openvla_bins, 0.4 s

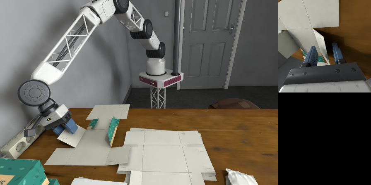R -285 156 573, 48 80 35, -87 41 26, 44. Camera 403, -7 -90 -43

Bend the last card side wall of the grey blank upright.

133 127 127 128 120 141 29
